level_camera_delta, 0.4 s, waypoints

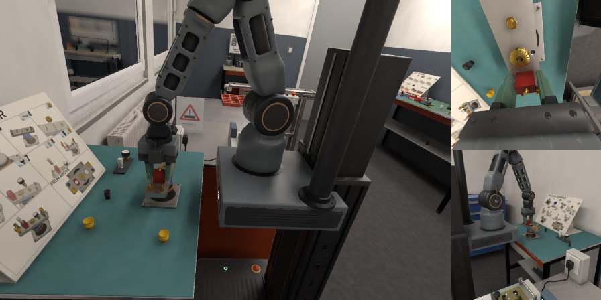R -147 370 571, 0 100 -1, 100 0 2, 38. Base. Camera 480, 4 44 90, 99 -10 0

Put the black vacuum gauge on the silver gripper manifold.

R491463512501485500500 B500500500
